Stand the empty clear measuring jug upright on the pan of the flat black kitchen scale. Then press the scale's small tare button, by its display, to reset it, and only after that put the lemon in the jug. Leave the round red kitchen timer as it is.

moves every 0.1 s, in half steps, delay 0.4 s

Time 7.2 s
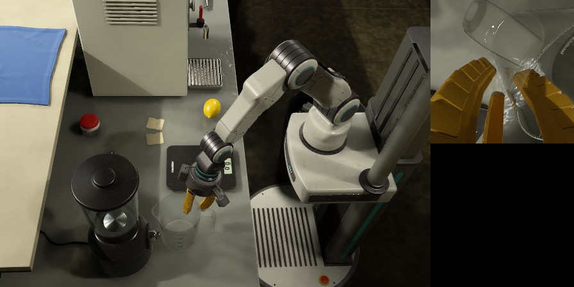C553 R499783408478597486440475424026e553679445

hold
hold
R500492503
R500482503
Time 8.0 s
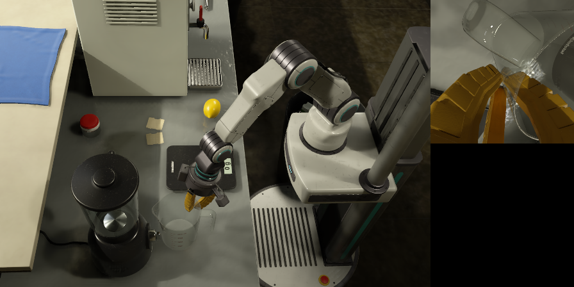C553 R499782409479597486440476424005e553679445

R513454530500504500500
R513460535500506500500
R511474542500508500500
R510486544500508500500
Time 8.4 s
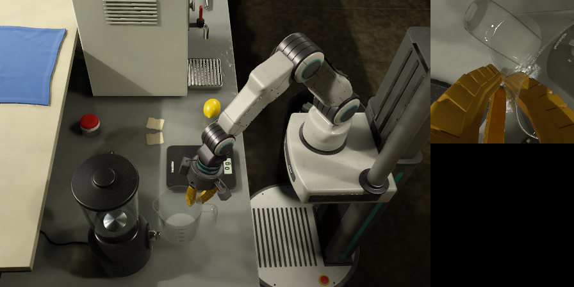C553 R500776409478597486440475424005e557675447

R509494548500508500500
R507498552500510500500
R509498557500512500500
R511496557500512500500
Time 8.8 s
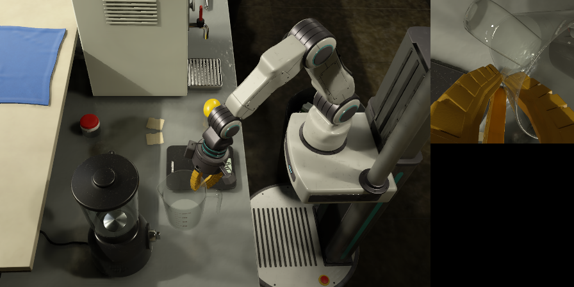C553 R503766417478597487437475427005e563669453

R511496559500512500500
R510498561500514500500
R509498559500514500500
R510498558500514500500
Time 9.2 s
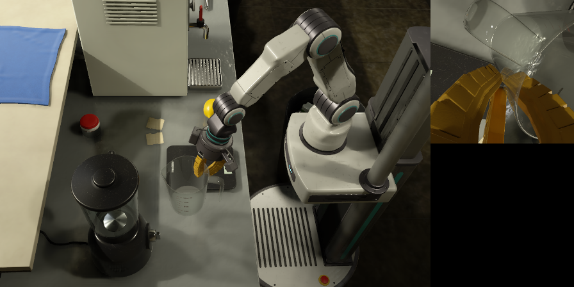C553 R505766427477597488431476431005e566666458

R509498557500514500500
R507500558500514500500
R509506559500514500500
R509510557500514500500
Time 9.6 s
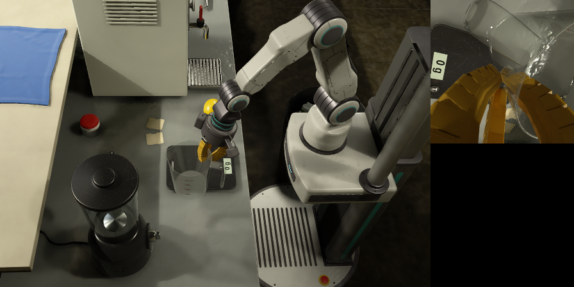C553 R507765440476597491425476439005e569664464

R509512548500512500500
R509512540500510500500
R506510531500508500500
R501506524500506500500
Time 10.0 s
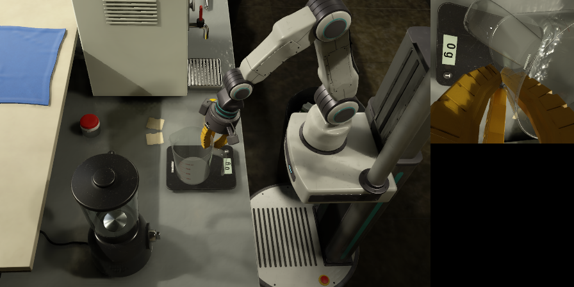C553 R509765450475597493419476446005e572662468

R500504514
hold
hold
hold
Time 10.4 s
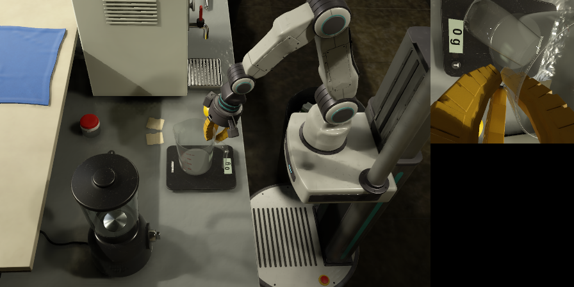C553 R512768460475597495415476454005e572662471

R499500501499500501500
R499504501
R499508501
R497508500
R499506499499500501500
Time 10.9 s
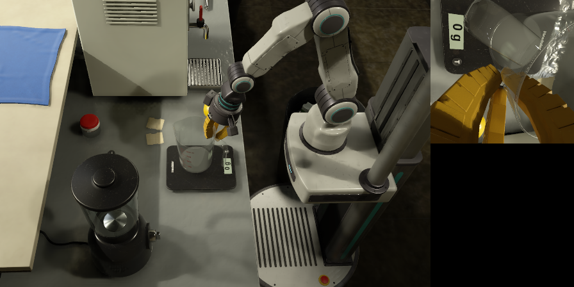C553 R512769461475597496414476455005e572662471

R500506500
R500506500
R499506501
R499508501
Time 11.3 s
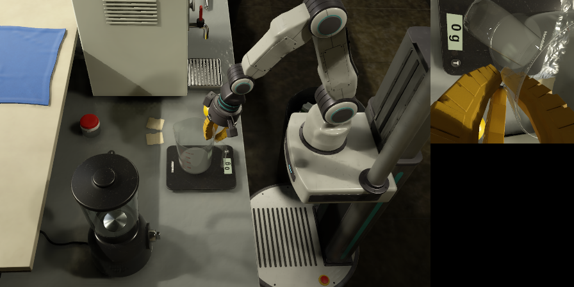C553 R511771461474597496414475455005e571663471

R500508500
R500508500499500501500
R500506500
R499506501
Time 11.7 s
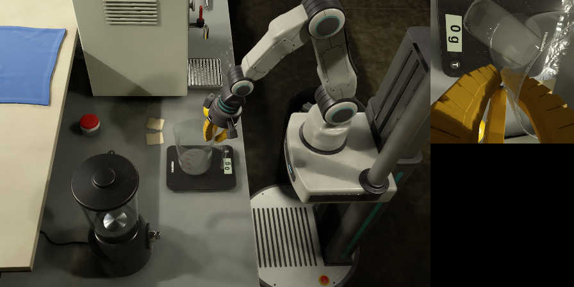C553 R511772461474597496414475455005e569663471

R499506501
R499508501
R500508500
R500506500
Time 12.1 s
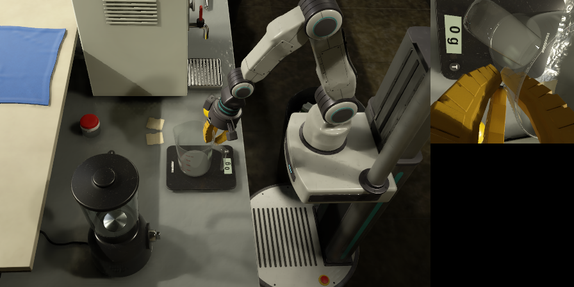C553 R511774461474596496414475455005e568664471

R500506500500498503500
R499508501
R497508500
R500508500
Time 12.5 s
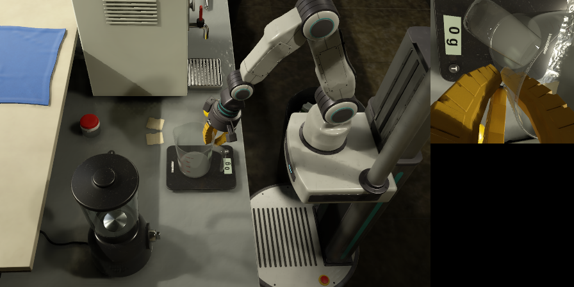C553 R511776461474596496414475455005e566664470

R500508500
R500498503
hold
hold
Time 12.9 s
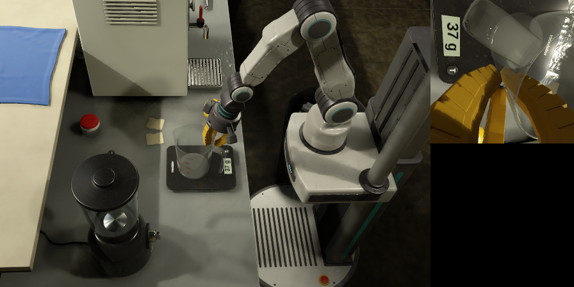C553 R511778461473596496415474454005e565665470

R500500500
hold
hold
R500500500500500500536
